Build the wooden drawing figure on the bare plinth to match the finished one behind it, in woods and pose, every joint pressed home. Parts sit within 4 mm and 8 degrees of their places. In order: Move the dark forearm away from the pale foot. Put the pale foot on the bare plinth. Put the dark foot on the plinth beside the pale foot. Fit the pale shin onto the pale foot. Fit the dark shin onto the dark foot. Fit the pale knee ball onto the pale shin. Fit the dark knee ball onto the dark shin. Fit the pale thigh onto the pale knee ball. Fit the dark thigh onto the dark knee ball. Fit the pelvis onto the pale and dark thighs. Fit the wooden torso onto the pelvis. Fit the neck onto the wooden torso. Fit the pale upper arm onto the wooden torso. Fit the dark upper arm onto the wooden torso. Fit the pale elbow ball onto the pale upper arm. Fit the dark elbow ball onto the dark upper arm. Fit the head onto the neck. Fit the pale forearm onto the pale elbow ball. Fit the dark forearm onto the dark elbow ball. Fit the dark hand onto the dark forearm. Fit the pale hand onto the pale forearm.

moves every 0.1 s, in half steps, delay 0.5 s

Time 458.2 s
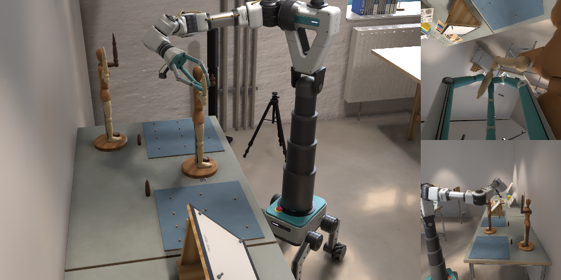C528 R496663655566539436570500572012t500477700i506504700m494504700e475643789

R508498498e500496498
R509498502t500505499m501499499e499496504
R507498505t500508498e499500506
R505498505t500510498m502498499e499500504
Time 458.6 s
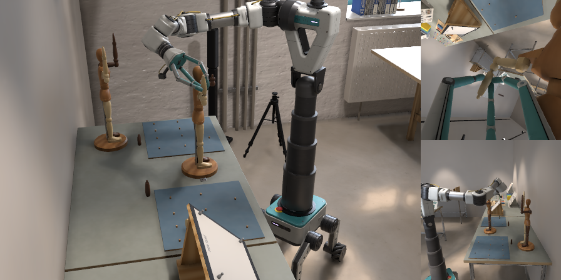C528 R496663655566539436570499572012t500477700i506504700m494504700e475643789

R501498504t500511497m502497499e500504502
R502502502m503495499
R504506497
R504506497
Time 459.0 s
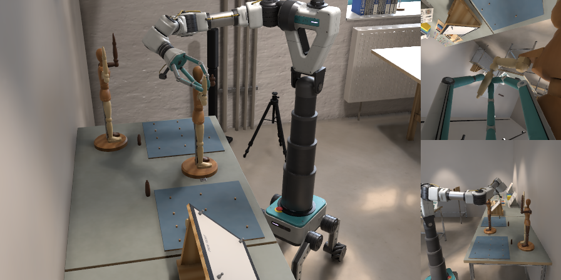C528 R496663655566539436570500572013t500476700i506503700m494504700e475642789

R504504497
hold
hold
hold
